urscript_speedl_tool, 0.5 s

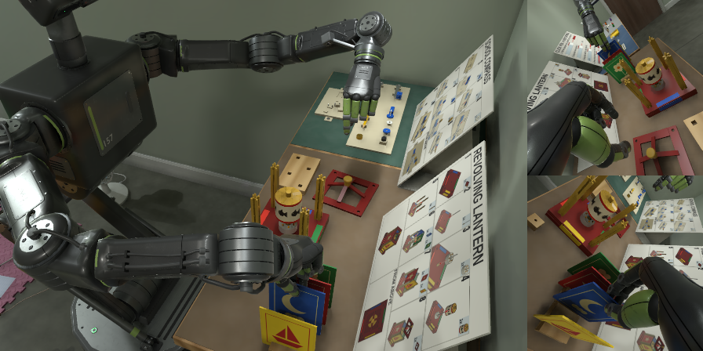R 39 604 418, 23 97 -9, 38 0 93, 0, tips 15 41 124, 24 54 125, 6 54 125, -10 42 56, -22 41 51. L 184 559 825, -7 98 -20, 31 21 93, 22, tips 15 -21 124, 15 -73 125, 7 -43 74, -10 -40 66, -22 -39 59. Base. Camera 1540, -2 65 76, 100 2 0

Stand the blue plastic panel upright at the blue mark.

speedl(in_tool([-0.002, 0.000, -0.013, 0.00, 0.00, 0.00]), a=5) # right
rq_move(255) # right
set_thumb([0.000, 0.000, 0.000]) # right
set_index([0.000, 0.000, 0.000]) # right
set_middle([0.000, 0.000, 0.000]) # right
set_ring([0.000, 0.000, 0.000]) # right
set_little([0.000, 0.000, 0.000]) # right
speedl(in_tool([0.000, 0.000, 0.000, 0.00, 0.00, 0.00]), a=5) # left
rq_move(196) # left
set_thumb([0.000, 0.000, 0.000]) # left
set_index([0.000, 0.000, 0.000]) # left
set_middle([0.000, 0.000, 0.000]) # left
set_ring([0.000, 0.000, 0.000]) # left
set_little([0.000, 0.000, 0.000]) # left
set_base([0.000, 0.000, 0.000])
